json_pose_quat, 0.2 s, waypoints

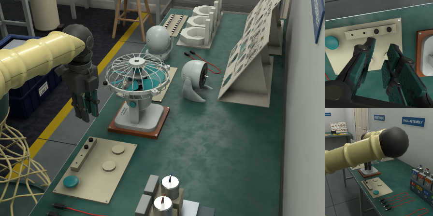R 543 -122 159, 0 0 -100, 53 85 0, 23. Base. Camera 913 -1041 844, -13 81 -57, 99 15 -1
{"arm": {"position": [0.543, -0.122, 0.159], "rotation": [0.000, -0.274, -0.962, -0.002], "gripper": 0.023}, "base": [0.000, 0.000, 0.000]}

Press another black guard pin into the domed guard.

{"arm": {"position": [0.543, -0.124, 0.142], "rotation": [-0.001, -0.198, -0.980, -0.002]}}
